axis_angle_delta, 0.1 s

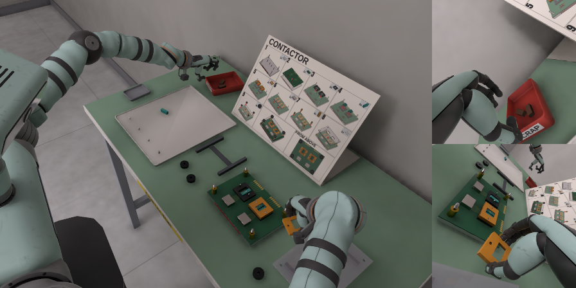R 603 -206 939, 0 0 -100, 25 97 0, 38, tips 13 14 105, 17 64 105, 4 65 106. L 742 453 946, 40 4 -92, -92 -1 -40, 24, tips 13 -14 90, 13 -65 91, 5 -37 62. Base. Camera 211 -488 1647, 36 61 -70, 86 -51 0

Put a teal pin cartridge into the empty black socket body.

right position: 0.1 0.0 0.0; rotation: 0.69 -0.72 -0.04 0.1; gripper: 2.3; thumb: 0.2 2.8 -0.8; index: 0.0 -1.8 -0.4; middle: 0.1 -1.0 -0.3
left position: -2.9 0.0 0.1; rotation: -0.01 0.45 -0.89 9.0; gripper: 2.5; thumb: 0.0 0.0 0.0; index: 0.0 0.0 0.0; middle: 0.0 0.0 0.0
base: 0.0 0.0 0.0
